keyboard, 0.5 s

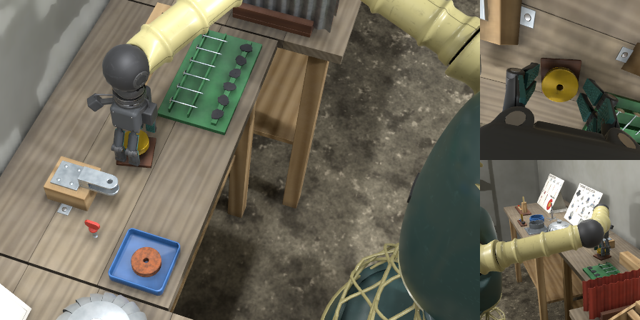R -166 1235 879, 0 100 0, 31 0 95, 79. Camera 1277, 3 83 56, 100 -4 0

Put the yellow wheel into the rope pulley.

> f1 x39
